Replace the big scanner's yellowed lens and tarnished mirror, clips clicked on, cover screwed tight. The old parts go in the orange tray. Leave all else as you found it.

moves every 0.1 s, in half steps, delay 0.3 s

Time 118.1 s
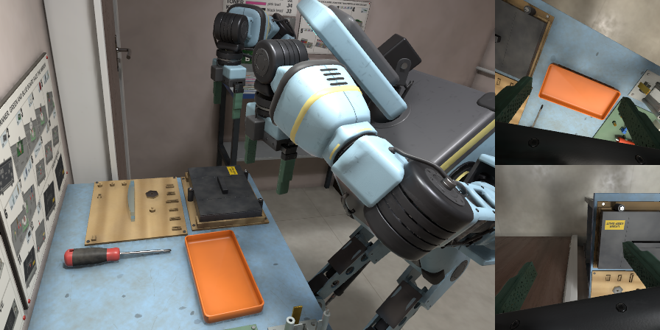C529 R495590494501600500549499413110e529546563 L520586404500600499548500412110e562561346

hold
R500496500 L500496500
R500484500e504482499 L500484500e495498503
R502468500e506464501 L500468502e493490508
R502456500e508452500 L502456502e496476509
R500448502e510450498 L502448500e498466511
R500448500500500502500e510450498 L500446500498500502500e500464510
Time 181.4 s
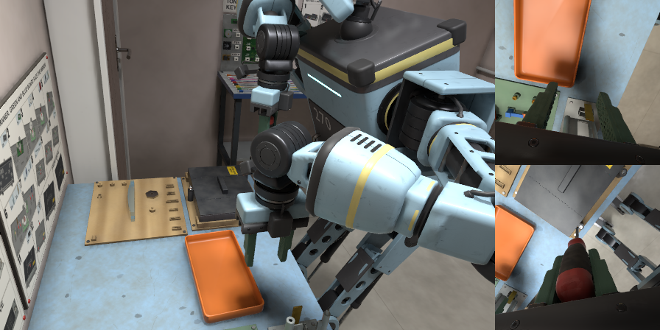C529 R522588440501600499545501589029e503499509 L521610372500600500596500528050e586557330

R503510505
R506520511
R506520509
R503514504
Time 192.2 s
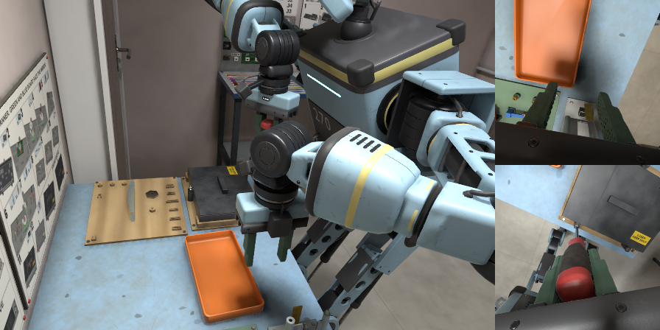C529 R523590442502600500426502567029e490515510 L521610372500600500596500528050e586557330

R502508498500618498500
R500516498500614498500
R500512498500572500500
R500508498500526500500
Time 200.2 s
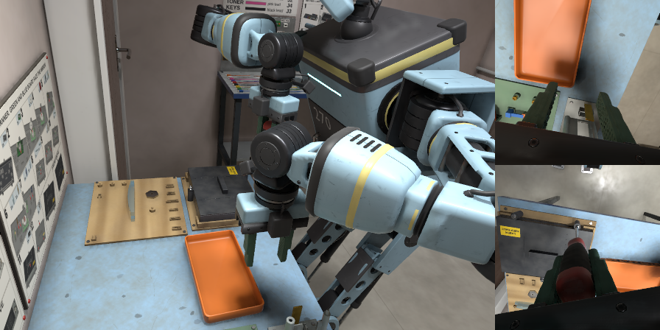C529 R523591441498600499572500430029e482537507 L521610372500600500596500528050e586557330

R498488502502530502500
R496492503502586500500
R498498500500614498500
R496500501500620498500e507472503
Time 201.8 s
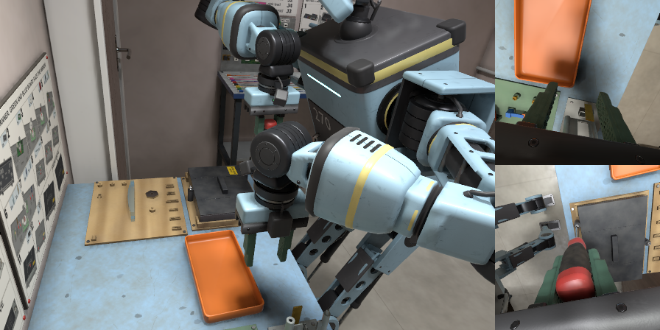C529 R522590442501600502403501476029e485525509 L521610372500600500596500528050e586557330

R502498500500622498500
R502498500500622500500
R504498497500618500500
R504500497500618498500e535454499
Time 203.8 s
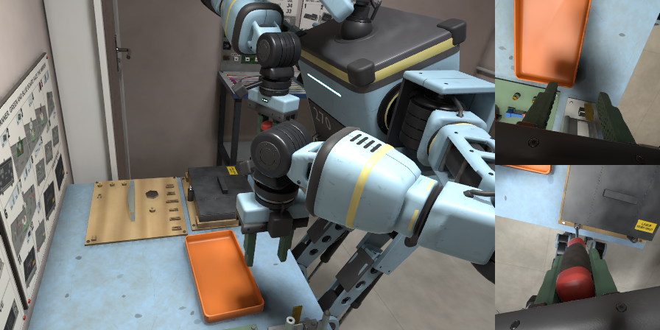C529 R523591442501600500424501565029e489517510 L521610372500600500596500528050e586557330

R496506503502376502500
R496506501502374502500
R496508501502376500500e492534489
R496508501502378502500e491532494
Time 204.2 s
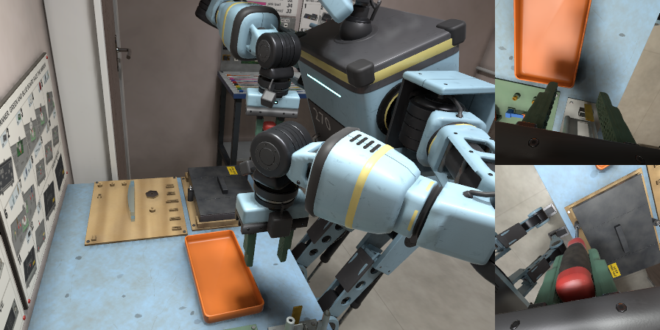C529 R522591442500600501402500483029e485525509 L521610372500600500596500528050e586557330

R498508500502376502500e492530491
R498508500502378502500e493528495
R498508500504382501500e497516495
R500508500502384502500e497514496
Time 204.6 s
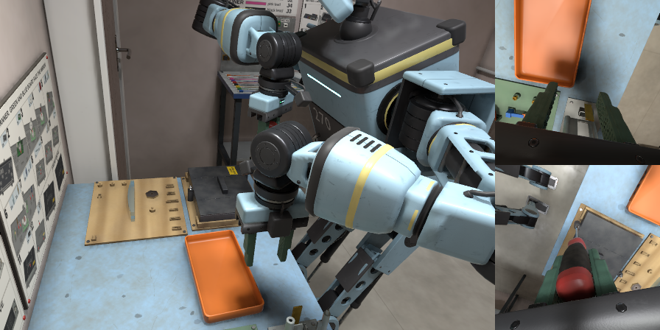C529 R522591441499600501453500412029e483532508 L521610372500600500596500528050e586557330

R500508502502382502500e497520495
R500508502502380502500e496526493
R500508502504378501500e494532493
R500508502505380503500e493528497
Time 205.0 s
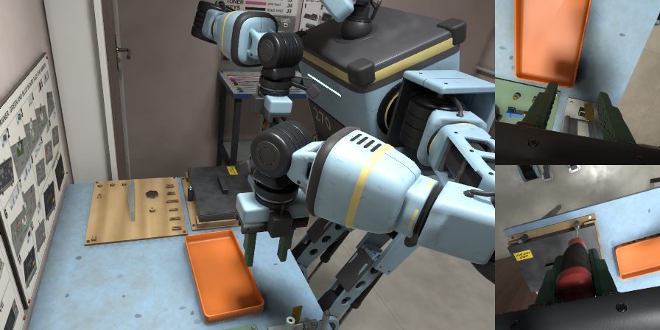C529 R522591441498600499536500407029e482535507 L521610372500600500596500528050e586557330

R499500504502416502500e498514498
R499492504502468502500
R496488503504532499500
R496492501504584499500
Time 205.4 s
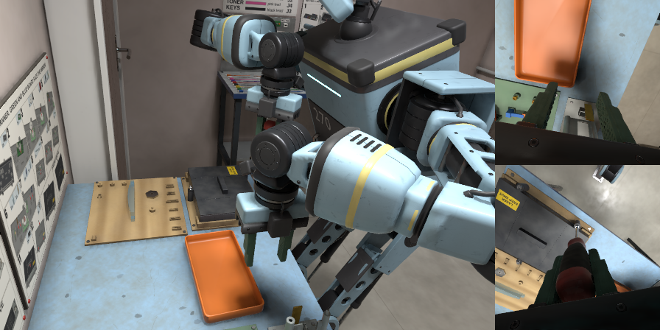C529 R523591441498600498594501465029e481540507 L521610372500600500596500528050e586557330

R498498500500612500500
R498500500500620500500
R498498502500616500500e505472505
R498498502500612498500
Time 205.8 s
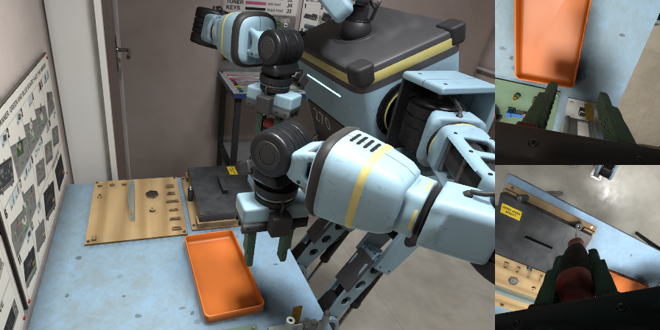C529 R522590441498600500576502435029e482538507 L521610372500600500596500528050e586557330

R498498502498614500500e503484505
R500500502500616498500
R500500502500618498500
R500500502500620500500
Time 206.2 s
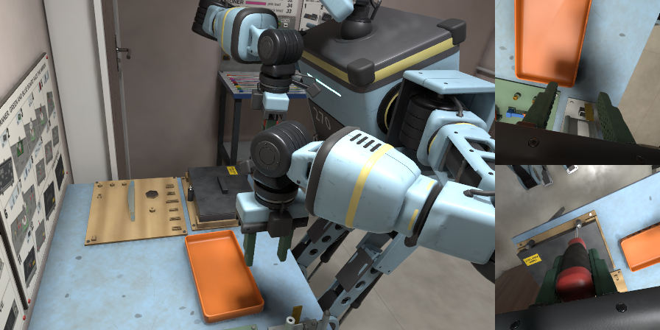C529 R522589441498600502500502400029e483533507 L521610372500600500596500528050e586557330

R502500502500620500500e511468504
R502498502500620498500
R502498502500620498500
R502500502500620498500e514466507
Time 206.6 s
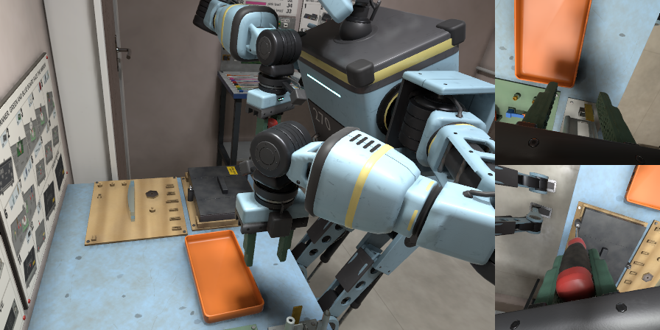C529 R522590442500600502423501436029e484529508 L521610372500600500596500528050e586557330

R502500500500620500500
R502498500500620500500
R504498499500620498500e523458503
R502498500500620498500
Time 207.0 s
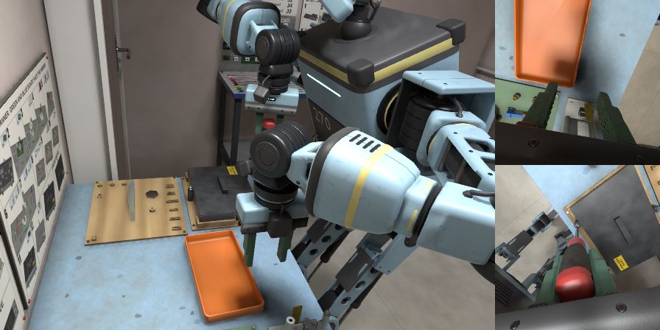C529 R522590442502600501402501520029e486522510 L521611372500600500596500528050e586557330

R502500498500620498500
R504500497500622498500
R504506497500620498500
R501514496500618500500e542454487
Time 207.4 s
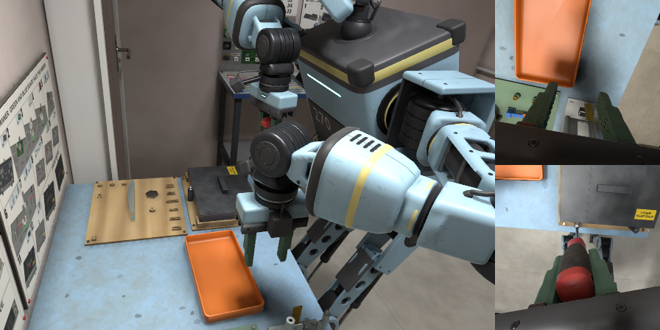C529 R523589442502600500454501589029e491513511 L521610372500600500596500528050e586557330

R500514498502590500500e536466486
R500506498500542500500
hold
hold
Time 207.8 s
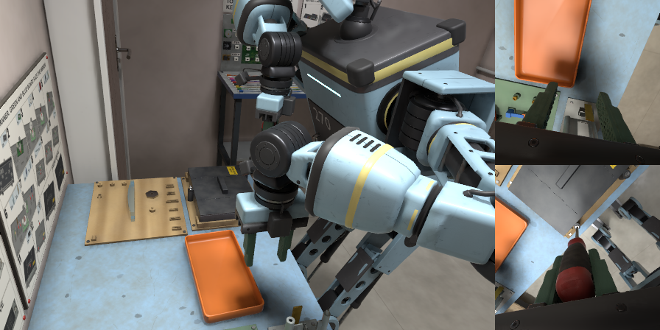C529 R523591442501600498538501592029e498504509 L521610372500600500596500528050e586557330

R498506500500490500500
R498506502500448500500
R498506502500404502500
R499506504500382502500
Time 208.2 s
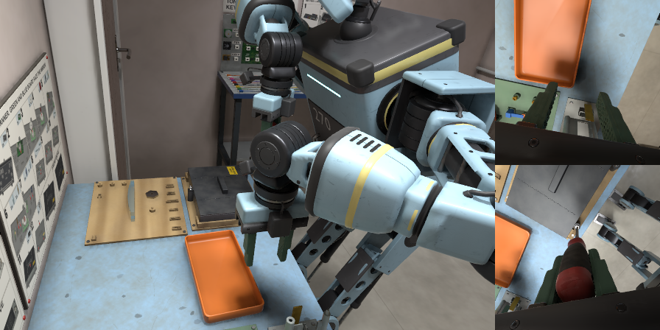C529 R523591441500600498547501588029e501502509 L521610373500600500596500528050e586557330

R497506505500378500500
R496506503500378500500e467546501
R496506503502378502500
R496506503502376502500
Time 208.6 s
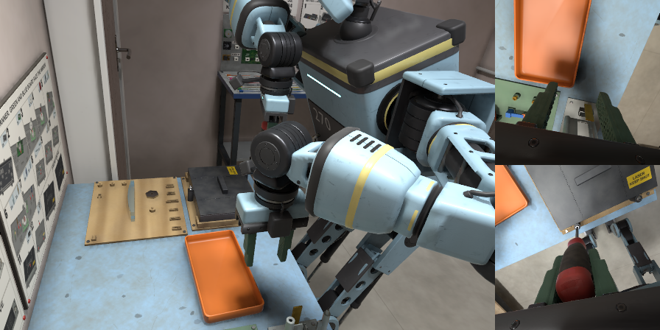C529 R523591442501600499481501598029e495508510 L521610372500600500596500528050e586557330

R496508503502376500500
R495508503502376500500e479540498
R496508503502376500500
R496508501502376502500
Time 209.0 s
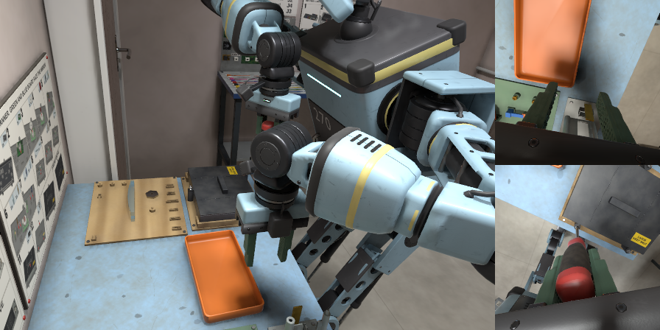C529 R523591442501600501412501547029e489517510 L521610372500600500596500528050e586557330

R496508501502378502500
R496508501502378502500e488536492
R496508501502376502500e491530494
R498508500502376502500e491532494
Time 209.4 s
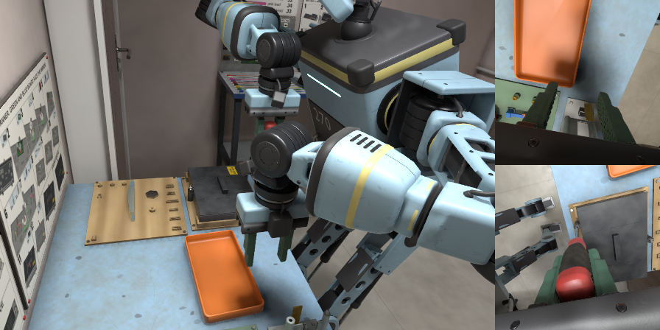C529 R522591442500600501408501461029e485525509 L521610372500600500596500528050e586557330

R498508500502378502500e491530494
R498508500502376502500e493528495
R500508500502376502500
R500508500503376504500
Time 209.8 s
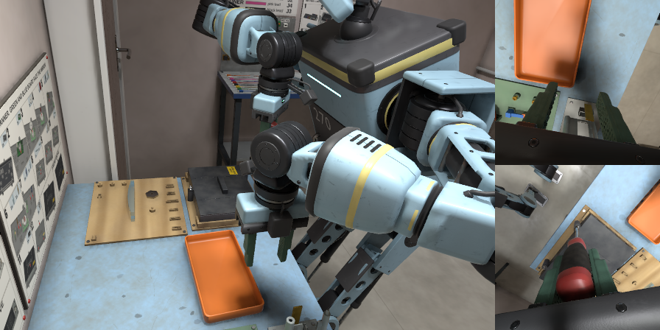C529 R522591441499600501473500404029e483531508 L521611372500600500596500528050e586557330

R500508502503376504500
R498508502504376501500
R498508502504384501500e496520499
R498498502502428502500e500506498
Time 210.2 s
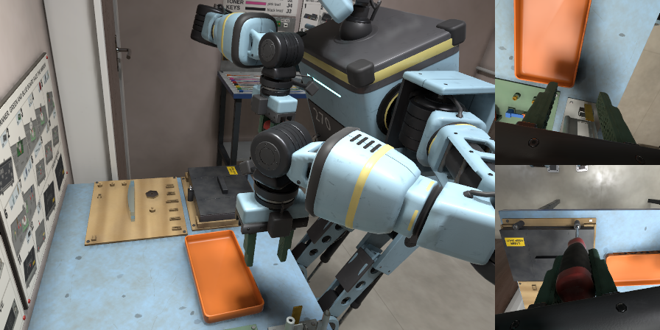C529 R523591441498600499559500419029e482537507 L521610372500600500596500528050e586557330

R499490504502480502500
R498488502502544502500
R498492502502592502500
R498498500502616500500
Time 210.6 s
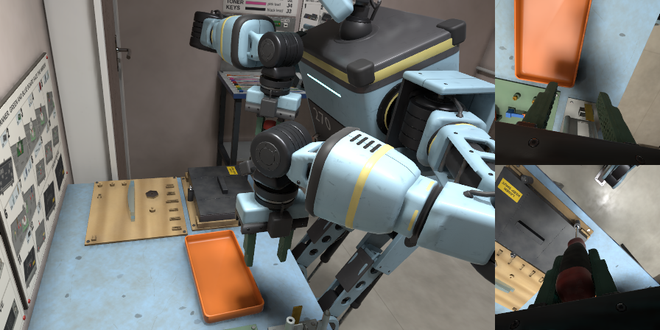C529 R523591441499600498595501470029e481541507 L521611372500600500596500528050e586557330

R496500501500622498500e505474505
R496500501498620498500
R498498502498618498500
R500500502500622498500e507474505
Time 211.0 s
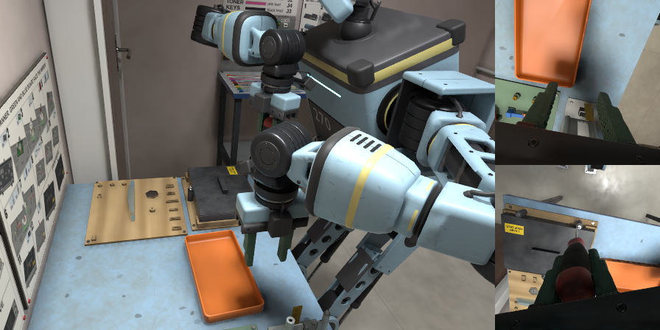C529 R522589441497600501556502417029e482537506 L521610372500600500596500528050e586557330

R500498502500622498500
R500498502500620500500
R500500502500620500500e511466506
R502500502500620498500
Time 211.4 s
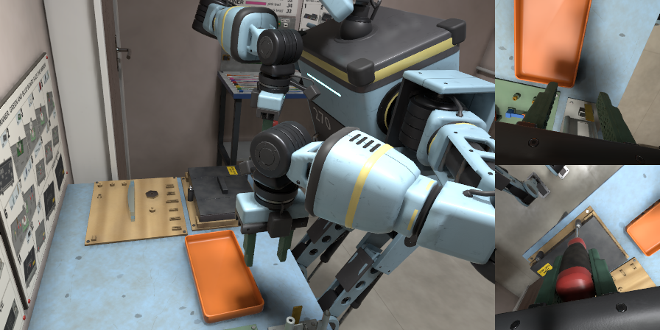C529 R522589442499600502471501404029e483531508 L521610372500600500596500528050e586557330

R502498502500620498500
R502498502500620498500e516462507
R502500502500620500500
R502500502500622500500
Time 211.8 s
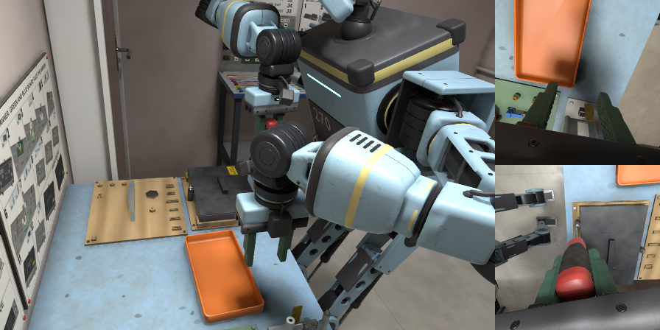C529 R522589442501600502407501463029e485525509 L521610372500600500596500528050e586557330

R504500499500622498500
R504498497500620498500e527458502
R502498498500618498500
R502498498500620500500
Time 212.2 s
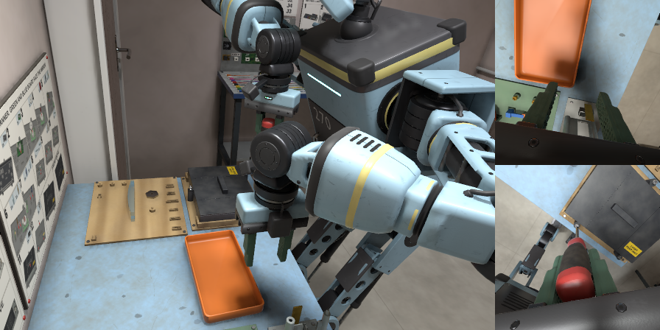C529 R523589442502600501413501550029e489517510 L521610372500600500596500528050e586557330

R502500498500622500500
R502510498500620498500
R502518498500612498500e542460487
R502514498500572498500
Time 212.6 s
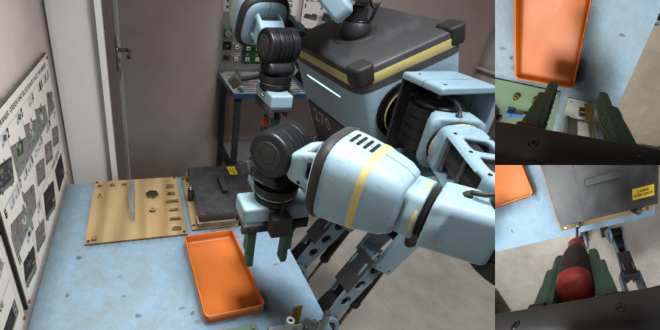C529 R523589442501600499484501599029e495508511 L521610372500600500596500528050e586557330

R500506500500526500500
hold
hold
R498506502500450500500e458540505
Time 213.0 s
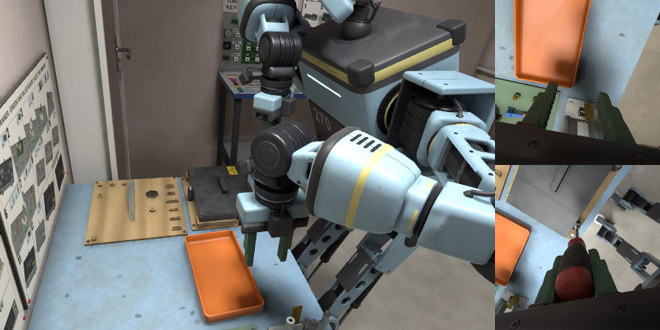C529 R523591441500600498547502588029e503500509 L521610372500600500596500528050e586557330

R498506502500400502500
R497506505502380500500
R496506503502380500500
R497506505500380502500
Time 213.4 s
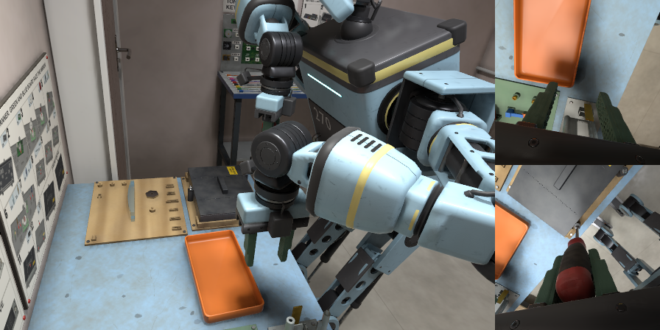C529 R523591442500600498526502597029e500502509 L521610372500600500596500528050e586557330

R497506505500378502500
R496508503502378500500
R496508503502380502500e480540494
R496508503502378502500e481540496
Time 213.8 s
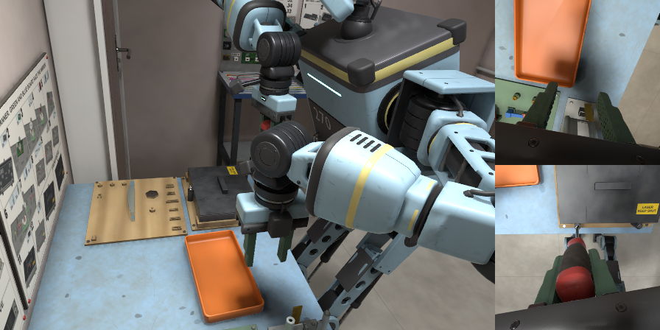C529 R523591442501600499442501582029e491513510 L521610372500600500596500528050e586557330

R495508503502378502500e482542494
R494508501502378500500e484540493
R494508501502378500500e487536495
R496508501502380502500
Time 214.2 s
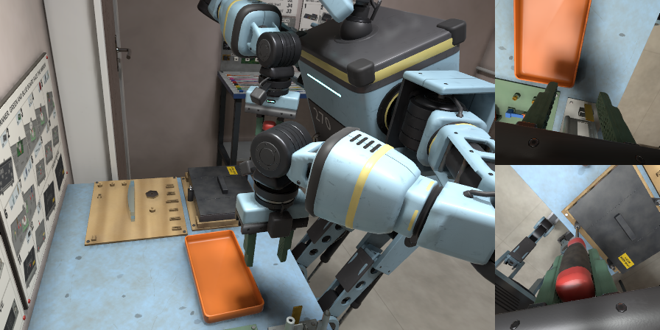C529 R523591442501600501400501508029e487521510 L521610372500600500596500528050e586557330

R498508500502380502500
R498508500502378502500
R498508500502378502500e492528493
R498508500502378502500e496524493
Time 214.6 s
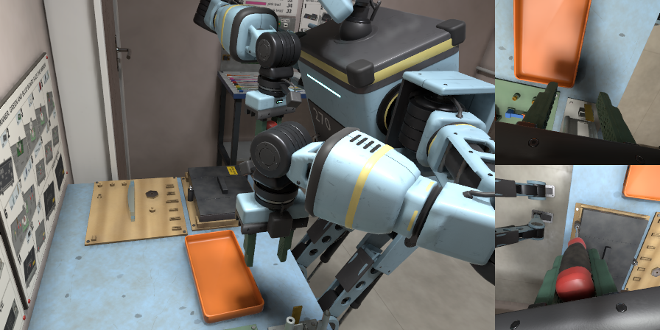C529 R522591442500600501430501428029e484528509 L521610372500600500596500528050e586558330

R500508500502380502500e496522493
R500508500502382502500e497518495
R500508502502386502500e496516499
R500508502502386502500e495522497
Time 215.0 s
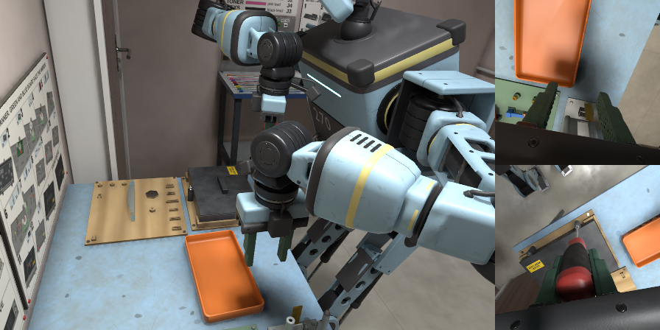C529 R522591441498600500510500401029e483534508 L521610372500600500596500528050e586557330

R500508502502382502500e495528495
R500510502502378502500e495526497
R500510502502382502500e495526497
R498510502502418502500
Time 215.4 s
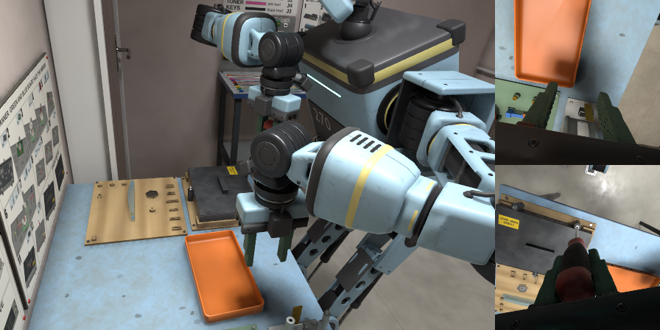C529 R523591441498600498581501441029e482537507 L521610372500600500596500528050e586557330

R498510502502464502500
hold
hold
R496492503
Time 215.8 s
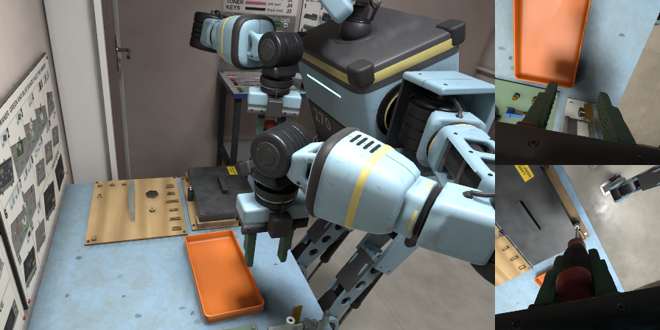C529 R523591441499600497600501505029e481541507 L521610372500600500596500528050e586558330

R497476505502504502500
R496474509502530500500
R495486513502562498500
R492494520502586498500
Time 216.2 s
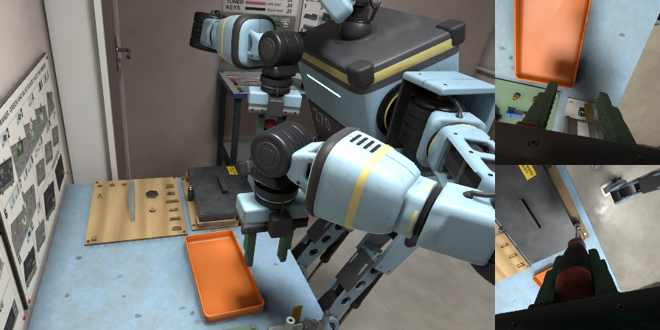C529 R523589441499600498600501506029e481541507 L521611372500600500596500528050e586558330

R490494522500602498500e499472527
R491494524500610498500e498470531
R492492522500610498500e502470528
R493494524502610498500e502472528
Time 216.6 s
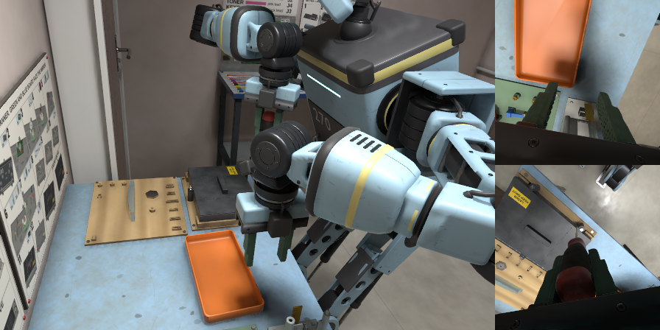C529 R522587444499600500591501457029e481537510 L521610372500600500596500528050e586557330

R491494524502610498500e504472528
R490494522500610498500e504472530
R490494522500610498500e507468531
R493494524500612500500e509466531
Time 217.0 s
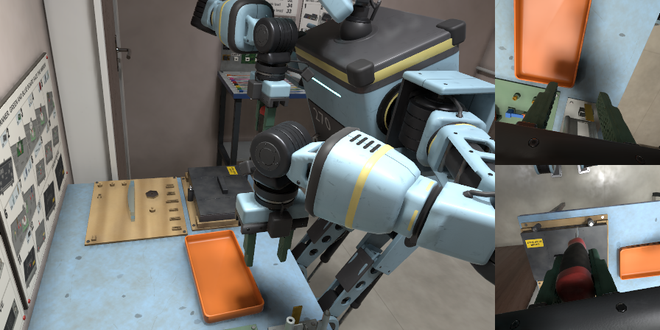C529 R520585449499600501531501405029e481531516 L521610372500600500596500528050e586557330

R493498524502610500500e509468531
R492498522500610500500e512468528
R492498520500610500500e514466528
R492500522500610500500e514468528
